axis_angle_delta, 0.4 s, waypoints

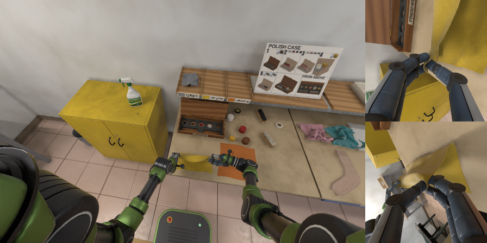R 499 -123 885, 17 75 -64, -28 -59 -76, 0, tips 0 -5 146, 12 5 148, -12 3 147. L 490 104 886, 80 -17 -57, -59 -9 -80, 0, tips 0 6 146, 12 -3 148, -12 -3 147. Base. Camera 106 10 1811, 59 9 -80, 14 -99 0

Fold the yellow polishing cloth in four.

right position: -2.8 -0.6 -2.8; rotation: -0.28 -0.95 0.15 3.7; thumb: 0.0 1.1 -0.5; index: 0.0 -0.9 -0.4; middle: 0.0 -0.8 -0.4
left position: -3.1 -0.5 -3.1; rotation: 0.25 -0.97 -0.05 0.4; thumb: 0.0 -1.0 -0.5; index: 0.0 1.0 -0.5; middle: 0.0 0.8 -0.4
base: 0.0 0.0 0.0
